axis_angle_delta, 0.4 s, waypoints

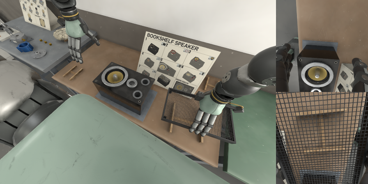R 395 -111 145, 0 0 -100, -98 -22 0, 126, tips 0 -96 131, 23 94 134, 0 94 134, -23 94 134. L 362 494 263, -1 0 -100, 100 6 -1, 126, tips 0 76 145, 23 -74 147, 0 -74 147, -23 -74 146. Base. Camera 112 37 589, 45 27 -85, 52 -85 0

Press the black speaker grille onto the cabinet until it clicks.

right position: -0.1 0.9 5.1; rotation: -0.05 0.03 -1.00 2.4; thumb: 0.0 1.8 1.0; index: 0.0 -0.9 0.6; middle: 0.0 -1.0 0.6; ring: 0.0 -1.2 0.7
left position: 0.0 0.0 0.0; thumb: 0.0 0.0 0.0; index: 0.0 -0.1 0.0; middle: 0.0 0.0 0.0; ring: 0.0 0.0 0.0
base: 0.0 0.0 0.0
